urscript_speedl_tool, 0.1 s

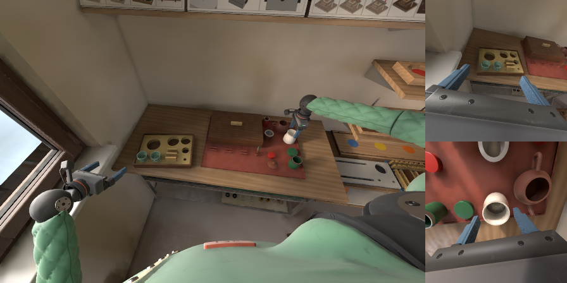R 486 770 674, 0 100 0, 2 0 100, 73. L -398 580 320, 19 50 84, 98 0 -22, 110. Base. Head -13 52. Camera 867, 0 79 61, 100 0 0

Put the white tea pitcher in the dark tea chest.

speedl(in_tool([0.001, 0.002, 0.048, 0.00, 0.00, 0.00]), a=5) # right
rq_move(86) # right
speedl(in_tool([0.000, 0.000, 0.000, 0.00, 0.00, 0.00]), a=5) # left
rq_move(0) # left
set_base([0.000, 0.000, 0.00])
set_head([0.00, 0.00])
